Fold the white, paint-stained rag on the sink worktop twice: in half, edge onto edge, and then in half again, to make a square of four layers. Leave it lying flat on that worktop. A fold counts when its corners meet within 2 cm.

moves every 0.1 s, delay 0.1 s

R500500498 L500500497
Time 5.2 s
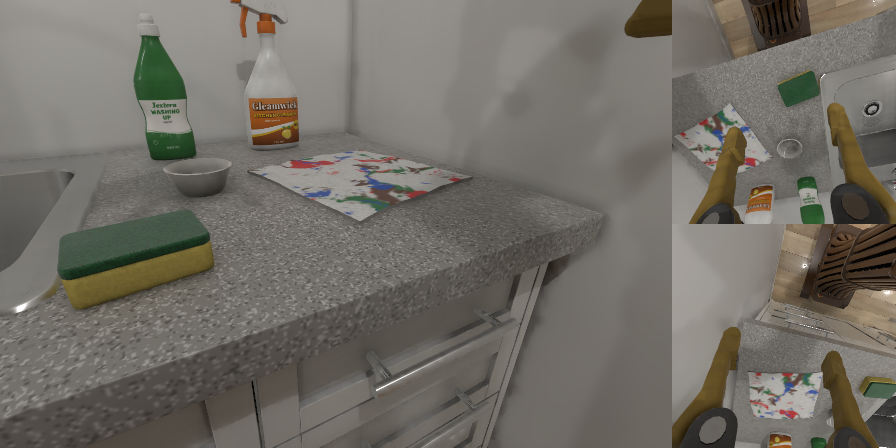C525 R565494313500600499412499453100e549397249 L475487306500600500412500453100e457412232

Le488514517
L501499498e476519520
Le465524523
Le459529525
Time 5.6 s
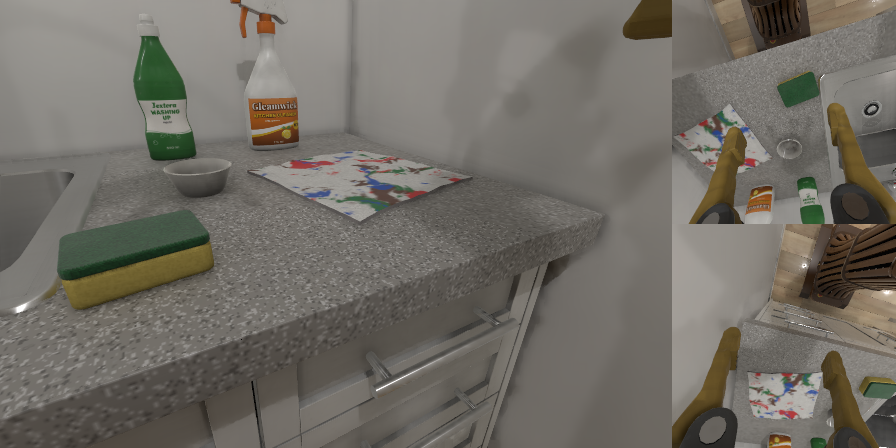C525 R565494313500600498412499453100e548397249 L475487306500600500412500453100e453413233

Le458532526
Le460536527
Le463539527
R500501503500503500460 L503501500501503500460e471538526
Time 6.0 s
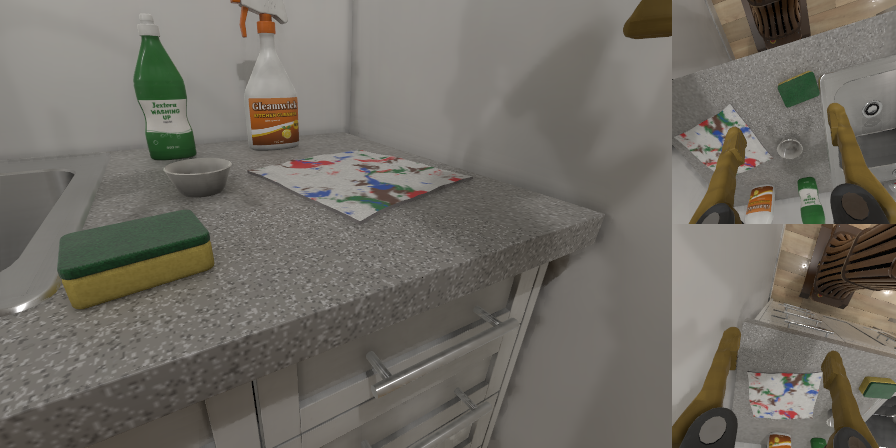C525 R565494313500600499412499453100e548397249 L475487306500600500412500453100e441420237

R498503509501509500460 L508505504504509500460e483532523
R494509523501519500460 L518511510507519499460
R488515539501530501460 L532518518510529499460
R482521555502538501471 L544525526513537499479
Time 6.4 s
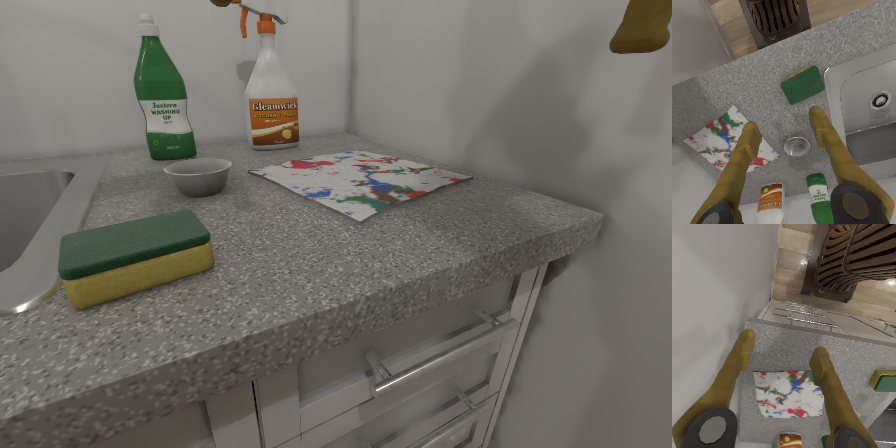C525 R564496319500600499406500467049e545399255 L479490309501600505406502467041e437426242

R478527565502542501500 L553532533514542499500
R475531571502544501500 L557540536515544498500e524545536
R475534573503544501500 L557546535515544498500e523552537
R475539573503545501500 L554552533516544498500
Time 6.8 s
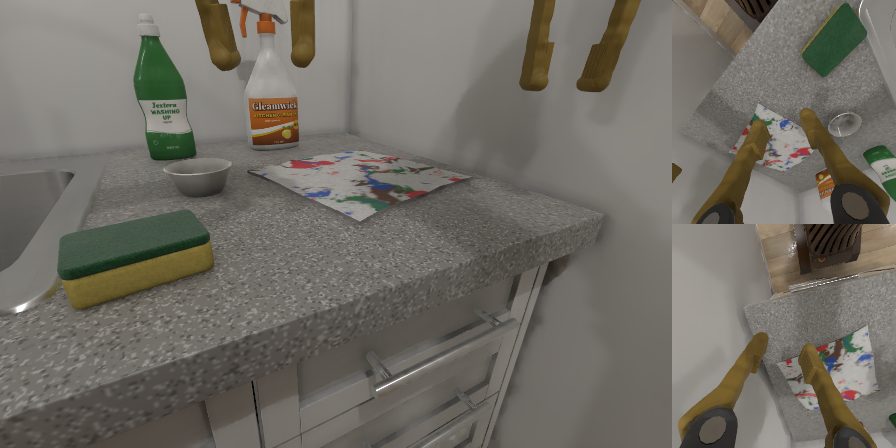C525 R556505340499600501401499512040e537409275 L495501320507598518401505512040e444435250

R477546570503545501500 L550557532516544498500
R480553560503544501500e478571563 L543559527516543498500
R485556546503541501500e481569553 L534558522515542498500
R489551530503535501500 L523550515513536498500
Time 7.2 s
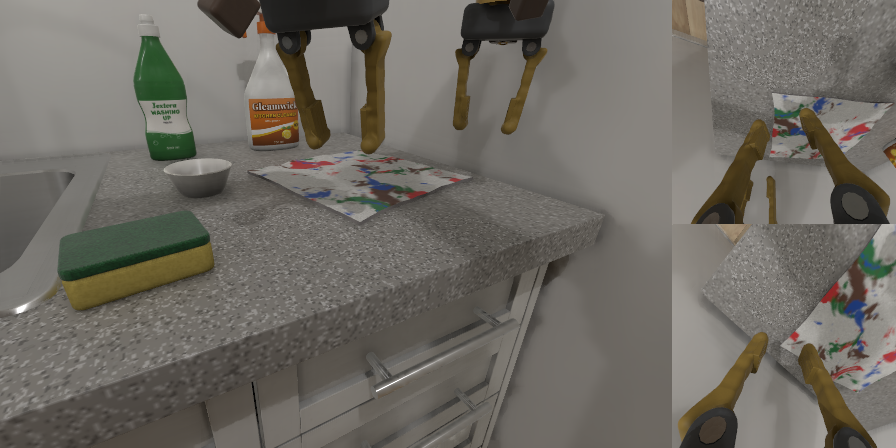C525 R550520360500600503417499555040e530426292 L509519329519595526417502555040e449449258

R493540516503527501500 L513538508511528498500
R496526507502518501500 L507525502508518499500
hold
L501505498
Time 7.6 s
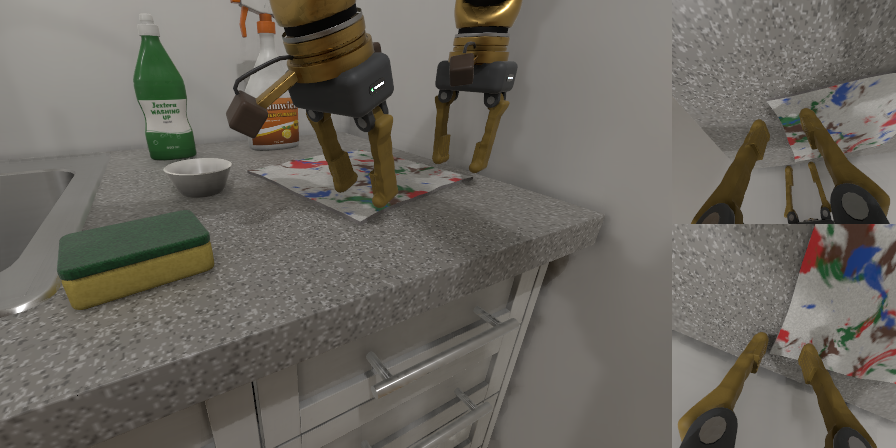C525 R548530365500600504432497573040e528435297 L512529332528592529433497574040e448458260

R501501499501502500500
hold
hold
L501499498
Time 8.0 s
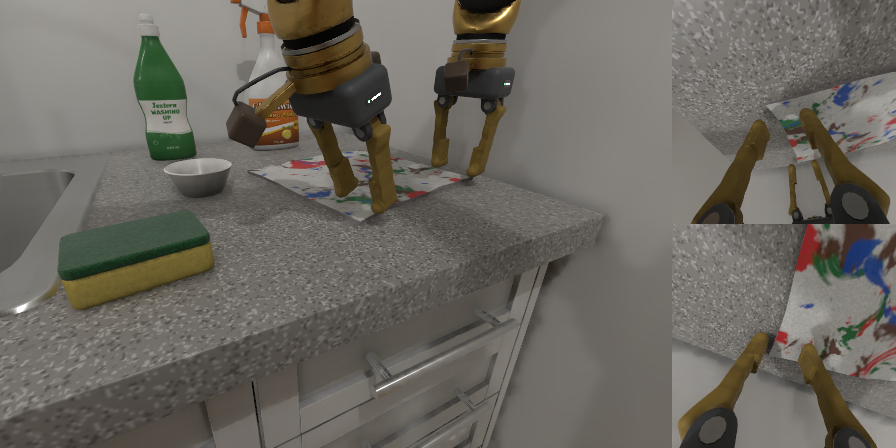C525 R548531365500600505433497575040e528435298 L512530332528591530433496575040e448458260

R501501498 L501501498
R502504499 L502504498501500498500
R503508500 L502507498502501498500
R504510500 L503509498502501497500
R504510500 L502509498
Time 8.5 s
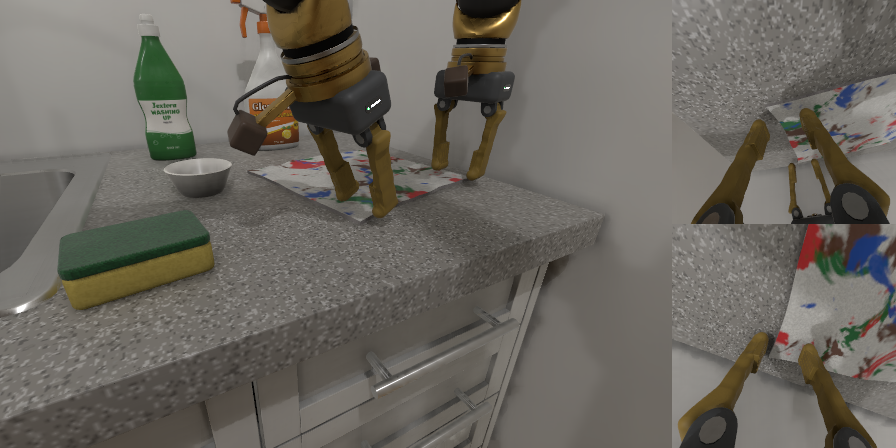C525 R548533365500600505433497575040e528436299 L512531332530590530434497575040e447459260

R503508499501500500500 L502508498
R501507498 L501506498
R500506498 L501504499
R499505499500500500490 L500504500501500500490
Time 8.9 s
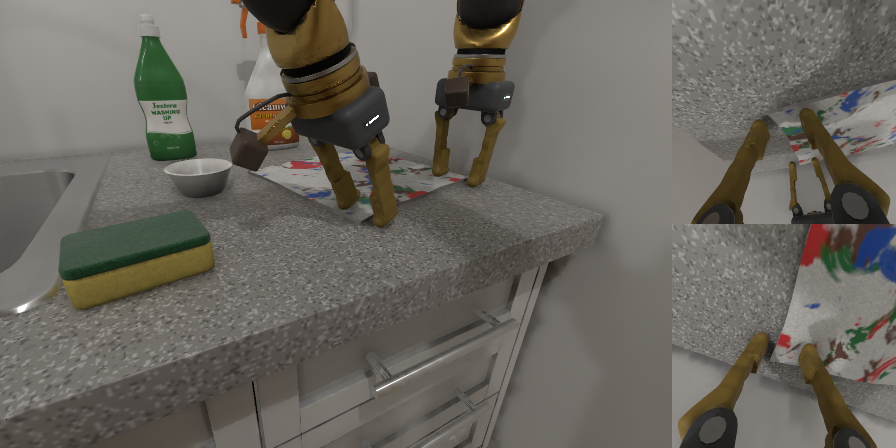C525 R549534366500600506433496574040e528437300 L513533332531590531434497575040e447460261

R498504501 L498503501
R496503503499500500480 L497503502500500500482
R497503503 L497502502
R497502503499500500490 L497502502499500500490
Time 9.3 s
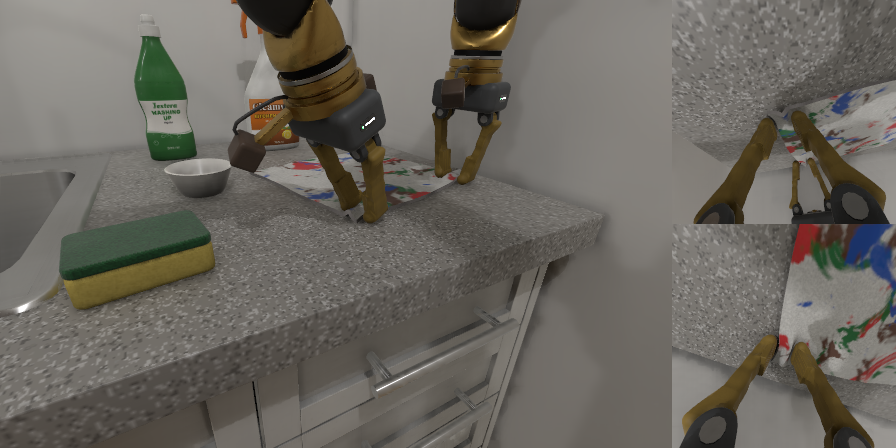C525 R548534367500600506433496574020e528437300 L512534333531590532434496575020e447461261

R497503503 L496502503
R497502503500500500495 L496501503499499500494
R497502503500500500495 L496502503500499500495
R497502502
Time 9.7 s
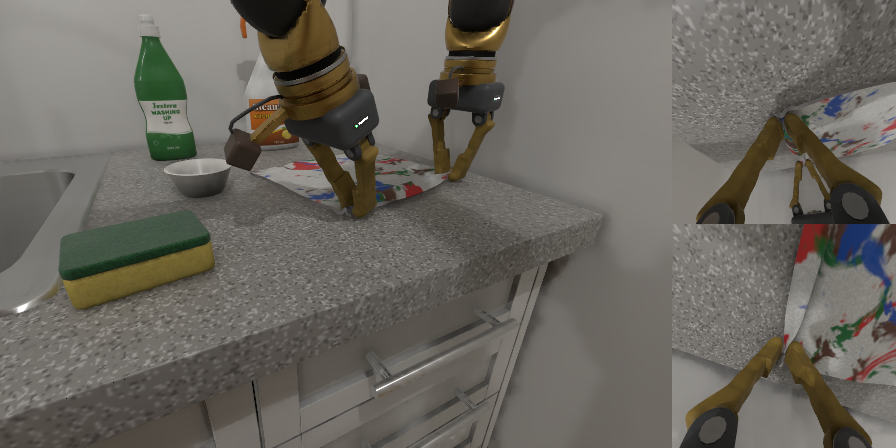C525 R546535368500600506433496574005e528438300 L510534335531590532434497575003e447462261

L498502500500500500500
hold
R500502500500500500490
hold
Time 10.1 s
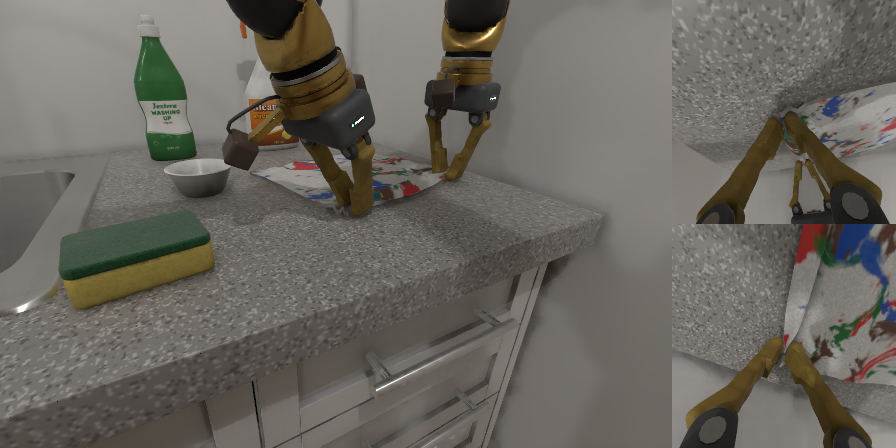C525 R546535369500600506433496574004e528439301 L510534335531590532434497575003e446462261

hold
hold
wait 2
R501497497500501500500 L500498498499501502500
R502492495499502500500 L501493496498502503500
